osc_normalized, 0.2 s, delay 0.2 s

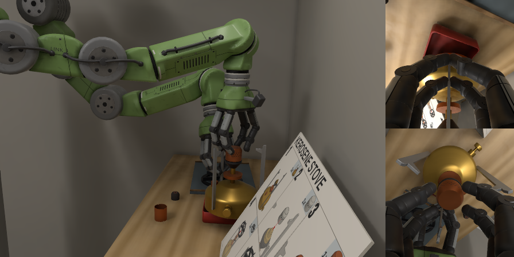R 642 11 193, 0 0 -100, -77 -63 0, 32, tips 18 -24 146, 18 24 147, -18 25 147, -18 -25 147. L 608 96 100, 14 -35 -93, 93 38 0, 0, tips 19 4 145, 18 -6 146, -18 -7 146, -18 6 147. Base. Camera 622 -833 427, -9 97 -22, 99 10 2

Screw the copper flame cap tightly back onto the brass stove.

[0.000, 0.001, -0.024, -0.006, 0.005, 0.122, 0.49, 0.000, 0.000, 0.000, 0.000, 0.000, 0.000, 0.000, 0.000, 0.000, 0.000, 0.000, 0.000, 0.000, 0.000, 0.000, 0.000, 0.000, 0.000, 1.00, 0.000, 0.000, 0.000, 0.000, 0.000, 0.000, 0.000, 0.000, 0.000, 0.000, 0.000, 0.000, 0.000, 0.000, 0.000]
